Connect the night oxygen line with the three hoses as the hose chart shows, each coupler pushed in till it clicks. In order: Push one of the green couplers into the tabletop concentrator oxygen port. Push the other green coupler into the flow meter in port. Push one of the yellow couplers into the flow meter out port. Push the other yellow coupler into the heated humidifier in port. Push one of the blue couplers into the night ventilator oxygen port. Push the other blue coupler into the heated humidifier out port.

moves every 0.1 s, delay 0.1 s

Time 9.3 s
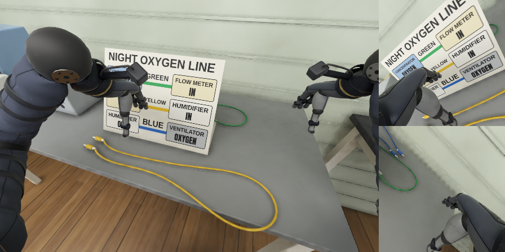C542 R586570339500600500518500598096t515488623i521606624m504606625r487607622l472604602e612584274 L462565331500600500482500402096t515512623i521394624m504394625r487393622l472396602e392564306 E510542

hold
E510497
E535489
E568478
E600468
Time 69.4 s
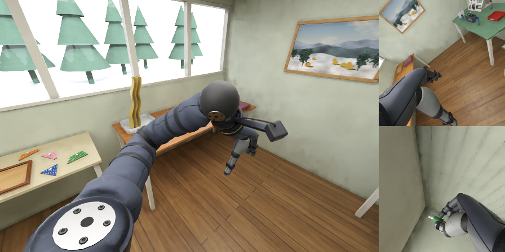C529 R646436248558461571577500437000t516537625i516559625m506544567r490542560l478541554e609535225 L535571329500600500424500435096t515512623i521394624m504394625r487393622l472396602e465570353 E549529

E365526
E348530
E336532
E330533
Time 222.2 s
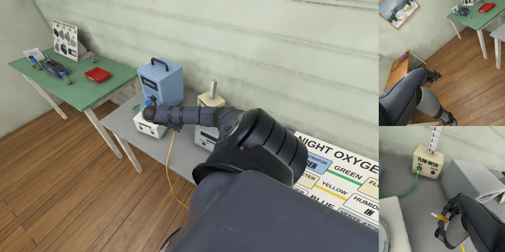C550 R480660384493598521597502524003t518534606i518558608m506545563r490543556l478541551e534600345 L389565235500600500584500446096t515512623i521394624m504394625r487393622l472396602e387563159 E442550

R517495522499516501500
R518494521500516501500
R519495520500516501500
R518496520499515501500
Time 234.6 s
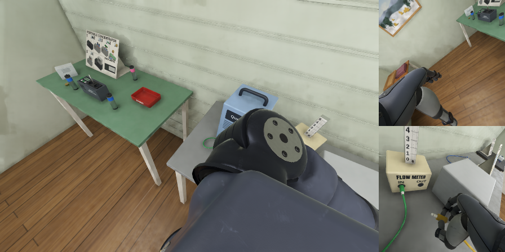C550 R610657326498598521598506481002t518534606i519558608m506545563r490543556l478541551e590585243 L389565235500600500584500446096t515512623i521394624m504394625r487393622l472396602e387563159 E442550

R501500499
hold
hold
hold
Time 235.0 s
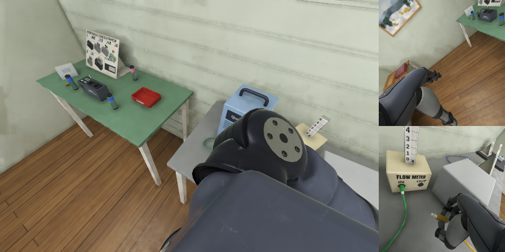C550 R611657326499598521598506481002t518534606i519558608m506545563r490543556l478541551e590585243 L389565235500600500584500446096t515512623i521394624m504394625r487393622l472396602e387563159 E442550

hold
hold
hold
hold
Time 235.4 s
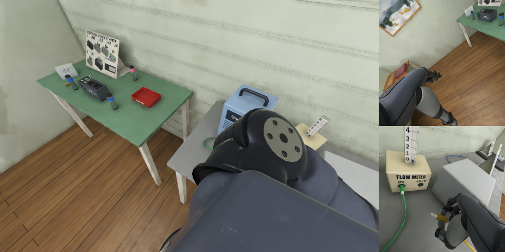C550 R611657326499598521598506481002t518534606i519558608m506545563r490543556l478541551e589585243 L389565235500600500584500446096t515512623i521394624m504394625r487393622l472396602e387563159 E442550

hold
hold
hold
hold
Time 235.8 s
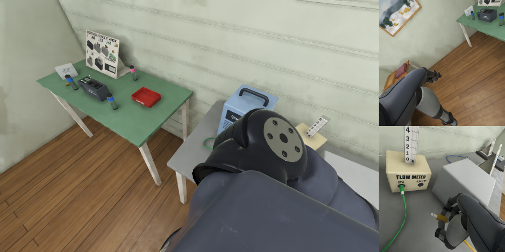C550 R611657326498598521598506481002t518534606i519558608m506545563r490543556l478541551e589585243 L389565235500600500584500446096t515512623i521394624m504394625r487393622l472396602e387563159 E442550

hold
hold
Rt502508497
hold
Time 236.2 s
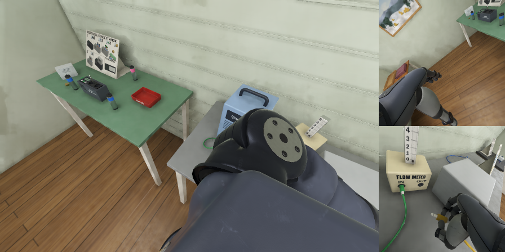C550 R611657326498598521598506481002t518534606i519558608m506545563r490543556l478541551e589585243 L389565235500600500584500446096t515512623i521394624m504394625r487393622l472396602e387563159 E442550

R501501501500503500500
R502502502500506499500e494514505
R503503504499509499500e490523508
R504505504499512499500
